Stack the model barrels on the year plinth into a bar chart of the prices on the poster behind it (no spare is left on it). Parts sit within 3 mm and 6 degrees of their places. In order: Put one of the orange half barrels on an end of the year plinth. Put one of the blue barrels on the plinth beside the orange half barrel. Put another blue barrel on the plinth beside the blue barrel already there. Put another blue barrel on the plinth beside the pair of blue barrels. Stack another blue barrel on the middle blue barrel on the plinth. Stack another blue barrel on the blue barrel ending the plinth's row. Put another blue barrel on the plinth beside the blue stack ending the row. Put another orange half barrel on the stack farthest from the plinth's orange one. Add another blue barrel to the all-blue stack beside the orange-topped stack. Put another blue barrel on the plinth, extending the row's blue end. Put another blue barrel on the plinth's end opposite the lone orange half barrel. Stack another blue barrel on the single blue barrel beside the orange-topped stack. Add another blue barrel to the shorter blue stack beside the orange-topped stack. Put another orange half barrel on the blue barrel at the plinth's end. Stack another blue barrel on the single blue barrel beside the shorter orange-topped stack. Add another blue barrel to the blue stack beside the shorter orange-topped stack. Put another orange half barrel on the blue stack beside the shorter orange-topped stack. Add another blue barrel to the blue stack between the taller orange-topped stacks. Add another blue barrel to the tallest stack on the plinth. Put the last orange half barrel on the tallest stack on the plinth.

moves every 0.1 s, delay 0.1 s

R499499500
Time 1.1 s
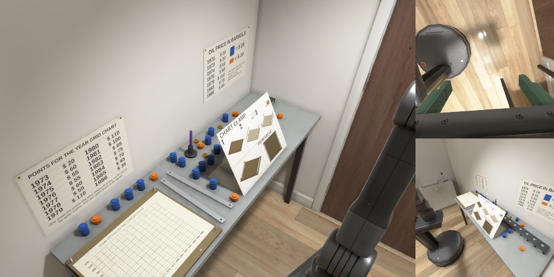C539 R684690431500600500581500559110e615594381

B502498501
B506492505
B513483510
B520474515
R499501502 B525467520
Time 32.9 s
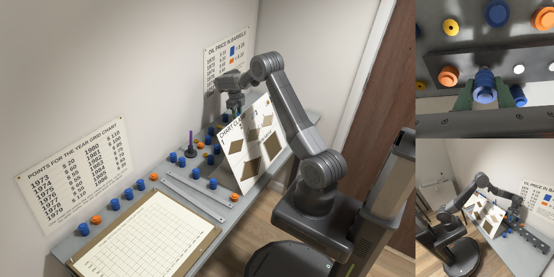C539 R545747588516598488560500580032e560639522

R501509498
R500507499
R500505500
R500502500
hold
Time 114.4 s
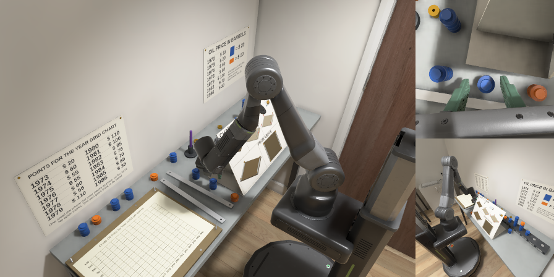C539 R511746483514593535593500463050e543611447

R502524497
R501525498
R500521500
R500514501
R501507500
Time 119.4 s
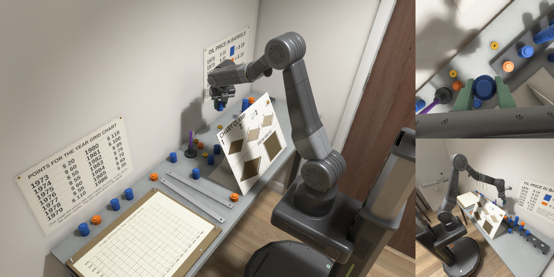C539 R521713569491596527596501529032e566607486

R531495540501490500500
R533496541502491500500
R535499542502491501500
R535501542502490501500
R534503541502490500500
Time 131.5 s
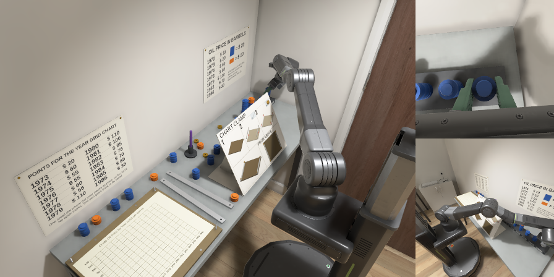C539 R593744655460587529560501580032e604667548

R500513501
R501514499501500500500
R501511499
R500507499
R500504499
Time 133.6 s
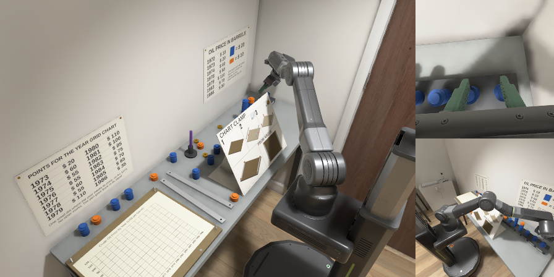C539 R583736650460587530560500580049e600657544

R459482470499501499500
R459484468
R459486467499500499500
R460487466499499498500
R460488465
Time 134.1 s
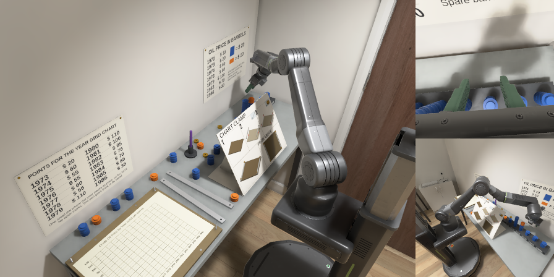C539 R561727633462588529561500579049e588638532

R460490463499499499500
R460493463499499499500
R460495463499499499500
R460494463499499499500
R460491465498499499500
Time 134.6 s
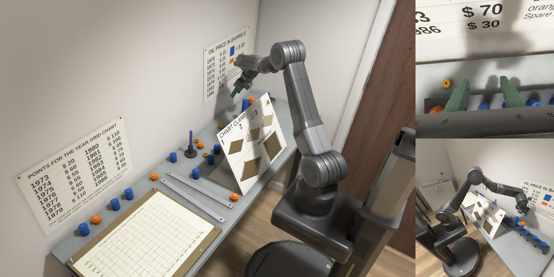C539 R540724613464589527560500580049e577626519

R460492465498499498500
R461495463
R461496460499498499500
R462495460
R461496461499499499500
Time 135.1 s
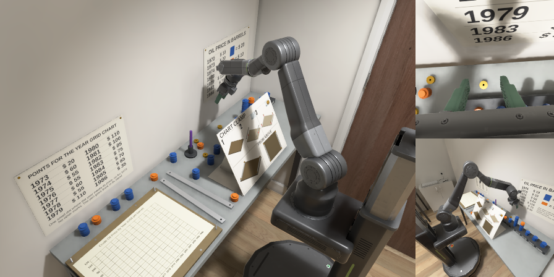C539 R518721592465591524558500582049e568619506

R459498463499499499500
R459499463499498499500
R461499462
R462499460499499499500
R463500459499500498500
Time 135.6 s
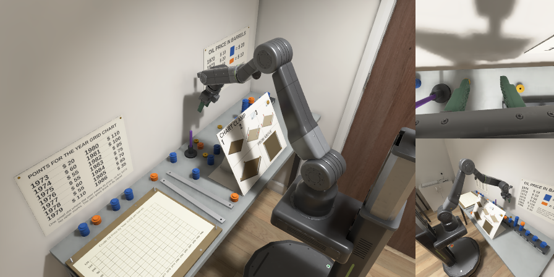C539 R496720572467592522556500583049e559616494

R464502458499500498500
R464504457498500498500
R466506457498500498500
R469508458498501497500
R473512458497501497500
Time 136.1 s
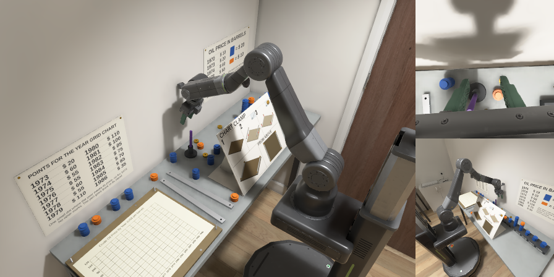C539 R477722548471594520557500582049e549616483

R474518457497501497500
R476524461497502497500
R480531469497502497500
R486534478498501498500
R492533485
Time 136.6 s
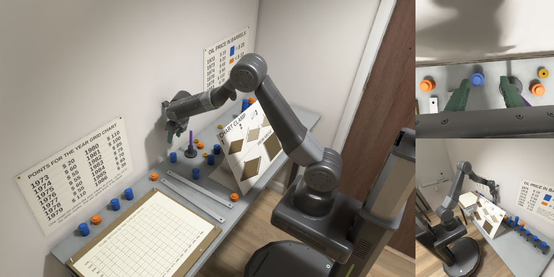C539 R464736528478596516559500581049e537622476

R497527491
R500518495500500500500
R501509498
R501503499
hold
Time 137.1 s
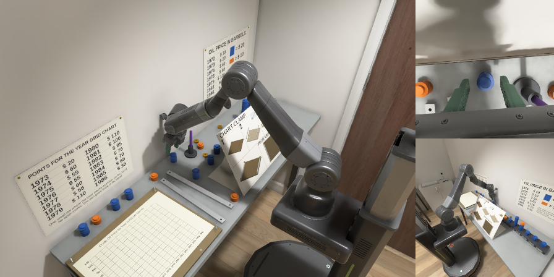C539 R463747525479596516559500580049e531628475

hold
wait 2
R502499501
R502499502
hold
hold
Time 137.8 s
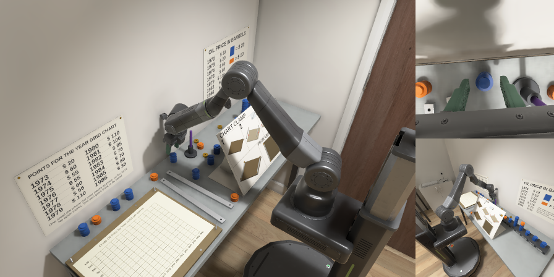C539 R463747525479596516559500580049e531628476

hold
R501508499
R501517498499501500500
R501522498
R501522498
R501519499
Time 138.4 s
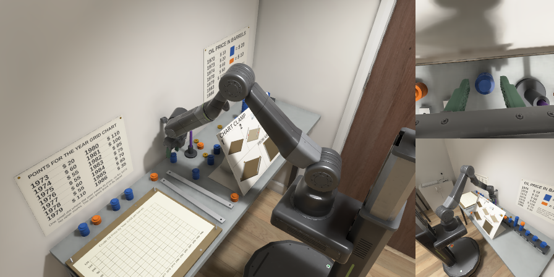C539 R463753525479597515560500580049e528632477

R501514499
R502508500
hold
R501500500
R501500500500500500460
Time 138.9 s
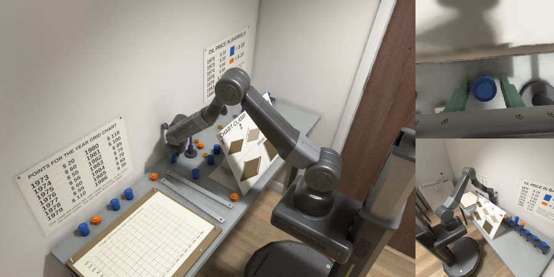C539 R463760524479597515560500580049e525635478

R501500500500500500460
R501499500500500501460
R501498500500500501465
hold
hold
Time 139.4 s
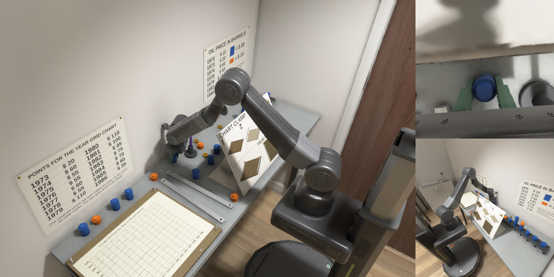C539 R463760524478596515560501580032e526635478

hold
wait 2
R501490499501500500500
R502478499501500499500
R504463500
R503453502
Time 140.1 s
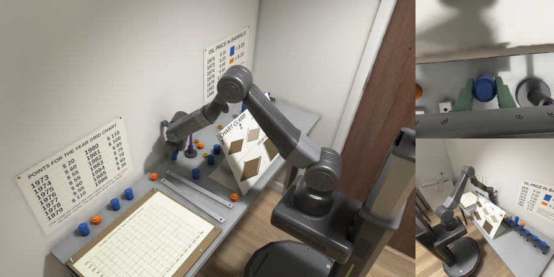C539 R464754524479596516560500580032e527633477

R504448503
R504447505
R509447509
R515449513500499501500
R522455521
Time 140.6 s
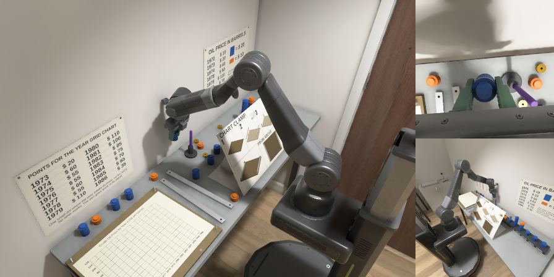C539 R467726528479596516560500580032e540619473

R528462528501499500500
R535472531
R540479532
R541487534500500501500
R541492535
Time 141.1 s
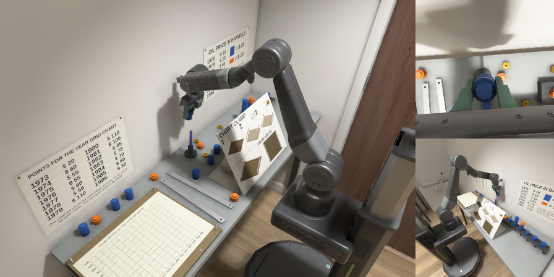C539 R484709544478596516559500581032e554610477

R541496536
R540497536
R541497535
R542496533500501499500
R541497533
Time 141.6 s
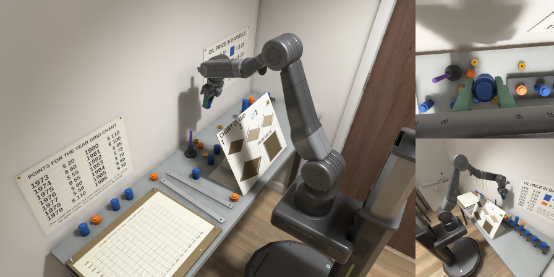C539 R506708564477596516559501581032e564608485

R540499533
R542498534
R544497534
R544498535500501499500
R543499536
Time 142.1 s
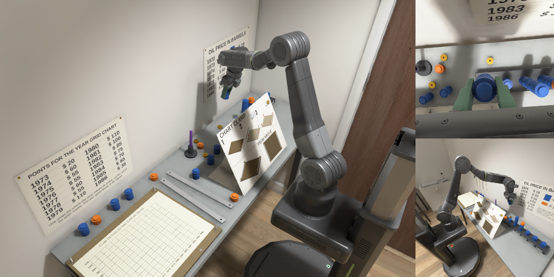C539 R529707584478596516559500581032e572610495

R543502536
R542505536
R539508536
R537511535
R537516533
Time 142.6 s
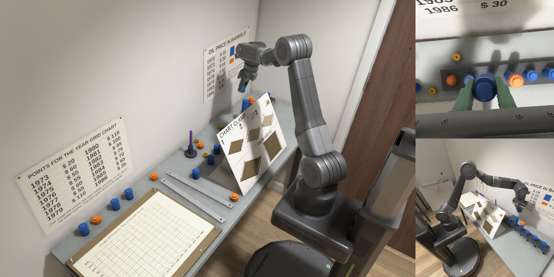C539 R551710605479596516560500580032e579617509

R538520532
R538523531
R536524530
R528523524
R520522517
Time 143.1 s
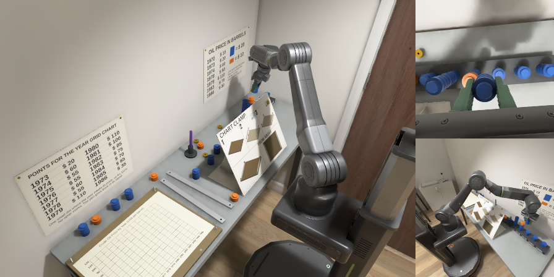C539 R570722623479596516560500580032e586630525

R512518510
R506513505
R502506501
hold
hold
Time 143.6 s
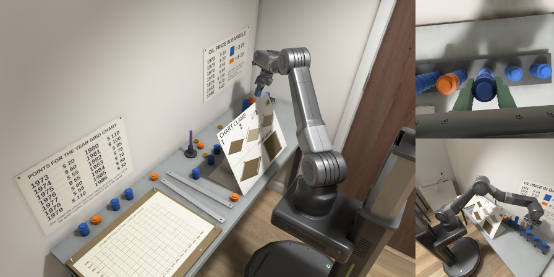C539 R575730627479596516560500580032e588637532

hold
hold
R499499498
hold
R499498498
R500498498
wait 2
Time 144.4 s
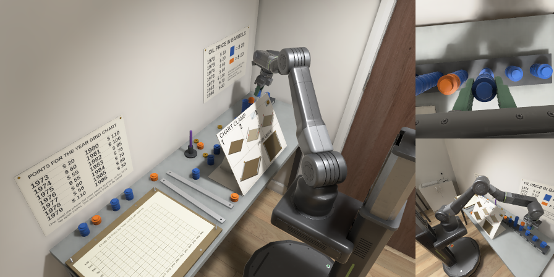C539 R574730627479596516560500580032e588637532

R501507499
R501516500499500500500
R500521500
R500521500
R501516499
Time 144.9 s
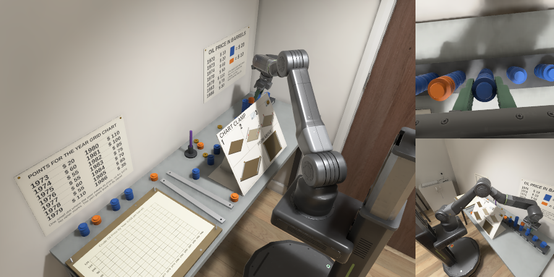C539 R575737628479597515560501580032e588640534

R501511498
R500506498
R500505499
hold
hold
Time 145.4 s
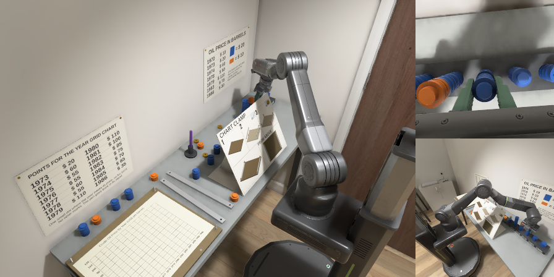C539 R575741628478596516560501580032e588643535

R500499499
R500494499
R499493499
R499496499
R499503499
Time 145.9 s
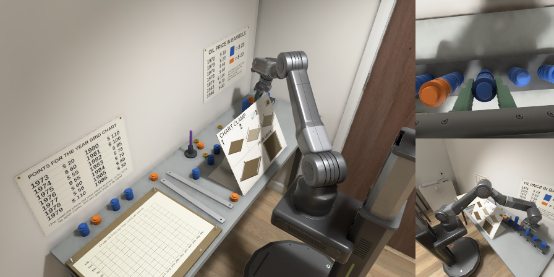C539 R574740628479597515560501580032e588642535

R500507500
R501505499
R501501499
hold
hold
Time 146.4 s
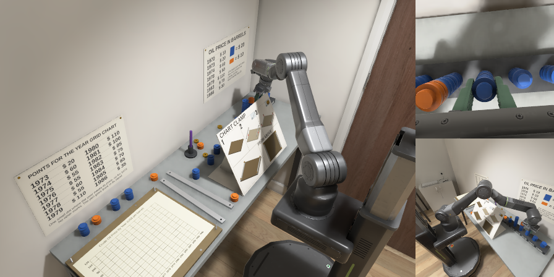C539 R574742628479597515560501580032e588644536

R500499499500500500518
hold
hold
hold
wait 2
R500497498
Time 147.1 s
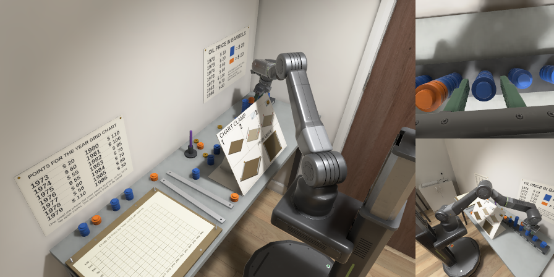C539 R574743628479597515560501580050e588644536

R501488499
R501477499
R499465496500500499500
R496458492
R491460484499501499500
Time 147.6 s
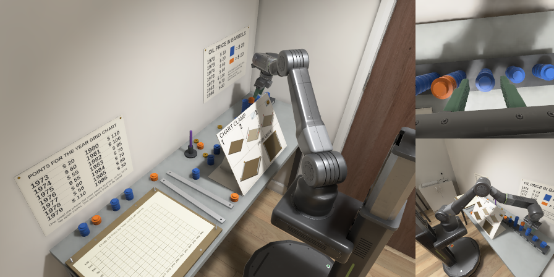C539 R574731627479597515560500580050e588640533

R487467475498502498500
R480475465498502497500
R475480457497503496500
R472484454497503496500
R471488453497503497500
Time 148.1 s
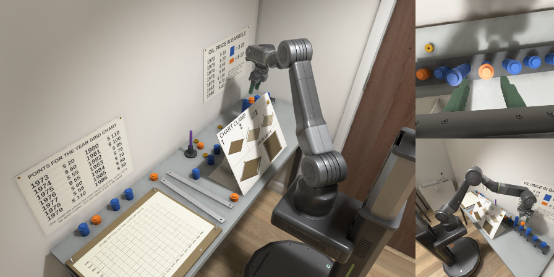C539 R564716610485598512563500577050e584624520

R469490453497504497500
R468491453497504497500
R467492452497504498500
R468492451498504498500
R469494451498505498500
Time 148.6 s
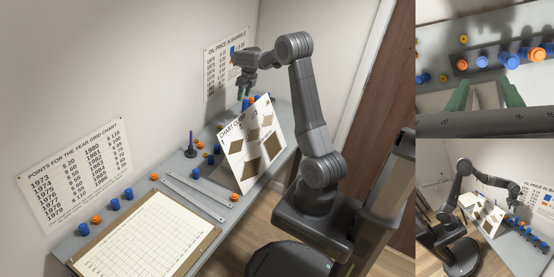C539 R547712584491599509569500572050e577612502

R469496452498505499500
R470497454498505499500
R470497454498505499500
R469499454498505499500
R469501454497505499500
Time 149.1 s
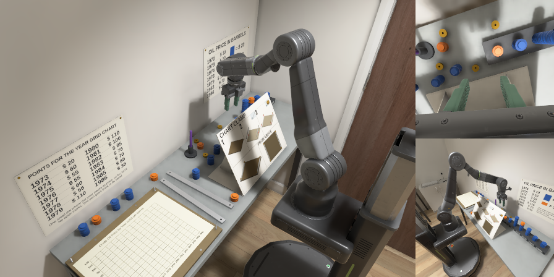C539 R531710559495600507576500565050e573605486

R470502453497505499500
R470503453498504499500
R469504453498504499500
R469504453498504499500
R469505452498503499500
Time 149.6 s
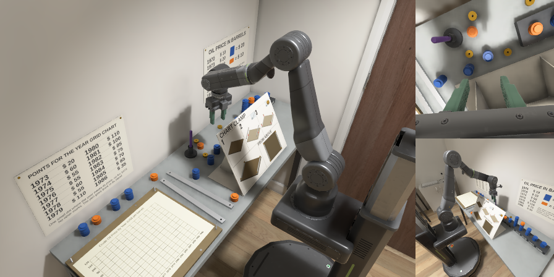C539 R514712533498600503581500558050e567603475

R470506451498501499500
R470510452
R470514453499498500500
R474523458499497500500
R480531466499497500500
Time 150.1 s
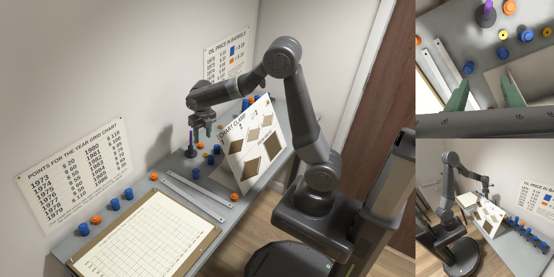C539 R498718507500600501581499558050e559604465

R485539475499497500500
R489544483499497501500
R495543490
R499537495
R501526499
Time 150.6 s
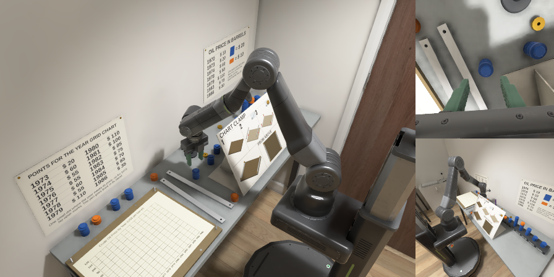C539 R491740496500600500579500562050e545612463

R502516500
R502507500
hold
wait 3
R501499501
R502500502
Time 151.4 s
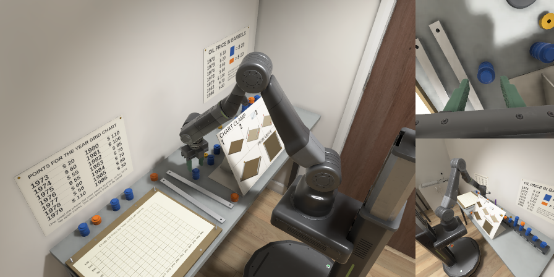C539 R491747496499600500579500562050e540616464

R502500501
hold
hold
R501508500500499500500
R501517501
R502522501
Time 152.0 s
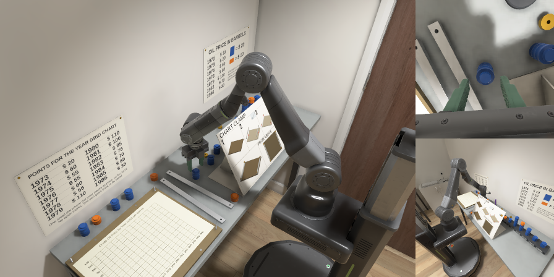C539 R492748496499600500578500562050e539617465

R502523500
R502519500
R501514500
R501508500
R501503500
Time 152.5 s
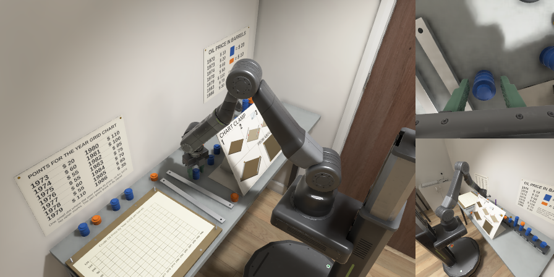C539 R492759497500600500578500562050e533623467

hold
R501500500500500500460
R501500500500500500460
R501499500500500500460
R501499500500500500460
R501499500500500500490
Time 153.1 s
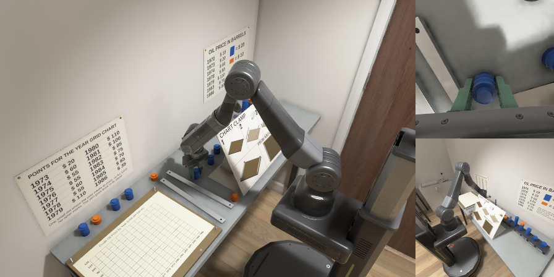C539 R492760497500600500578500562033e532624468

R501499500500500500490
R501499500500500500490
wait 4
R501489499
R502476499
R501461499
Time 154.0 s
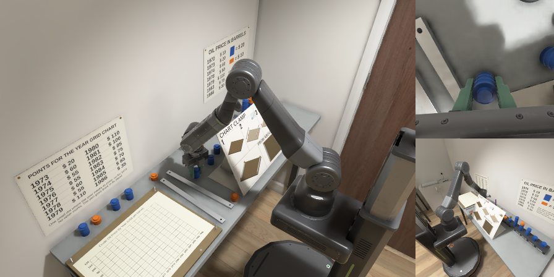C539 R492757497500600500578500562032e533623467

R500451500
R501445501
R503445503
R506449508500501500500
R509456514
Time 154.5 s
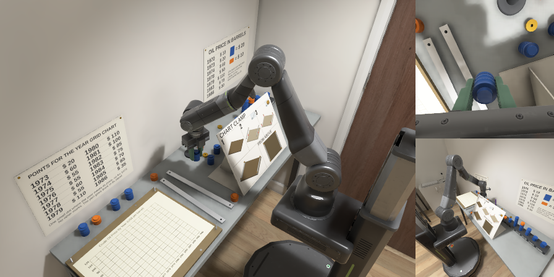C539 R493730498499600500578500562032e549610463

R514465522500502500500
R520474529
R526484537499502499500
R529490542
R531495545
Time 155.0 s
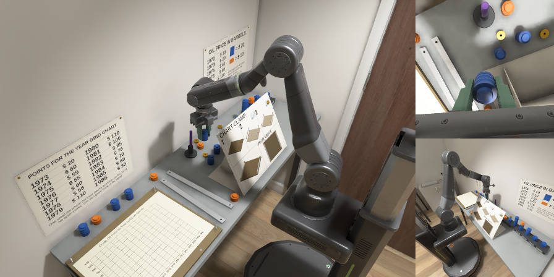C539 R502715513500600499580501560032e560603466

R532497546501499500500
R530499547501498500500
R528499547501497500500
R529499547501496499500
R532498547501496500500
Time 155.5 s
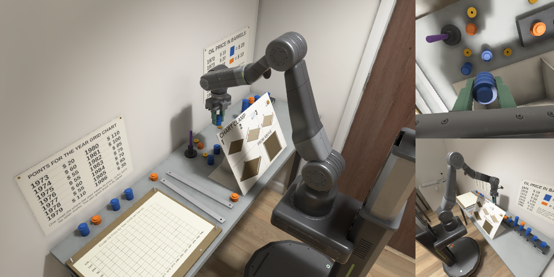C539 R518715540500600499578501562032e565605478

R532498547500496500500
R531498548500496500500
R528499547501496500500
R527500545501496500500
R527501545501495500500
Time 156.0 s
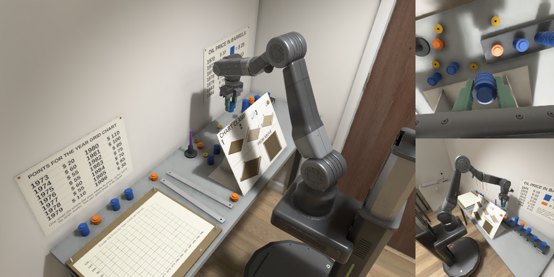C539 R534714566500600499573501568032e569610492

R528501547501495500500
R529500546501496500500
R528499544501497500500
R528498543501497500500
R528498543500496500500
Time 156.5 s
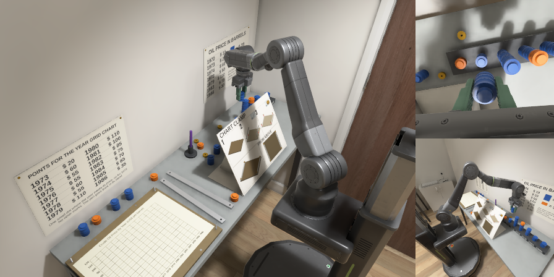C539 R548715592499600500567501574032e572619509

R529498544500496500500
R529498545501497500500
R529500545501497500500
R529502543501497500500
R525505537501497500500
